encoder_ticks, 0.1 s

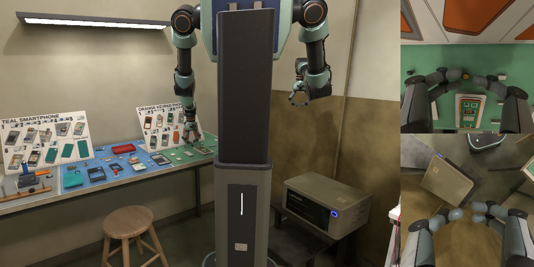R joints 16 16 98 17 -113 -76, 490 -322 265, 0 0 -100, 20 98 0, 13, tips 0 -15 130, 12 14 130, -12 15 131. L joints 24 9 43 9 -67 123, 501 323 23, -1 -1 -100, 64 -77 0, 17, tips 0 18 129, 12 -16 131, -12 -16 130. Torso joints 941. Base. Camera -960 8 511, 95 17 -27, 17 -99 -3
2234,2229,3158,2238,757,1181,13,0,-15,130,12,14,130,-12,15,131,2315,2147,2537,2150,1283,3448,17,0,18,129,12,-16,131,-12,-16,130,941,0,0,2048

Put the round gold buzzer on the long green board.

2234,2229,3158,2238,757,1181,13,0,-15,130,12,15,131,-12,15,131,2315,2145,2533,2146,1287,3446,16,0,18,129,12,-16,131,-12,-16,130,941,0,0,2048
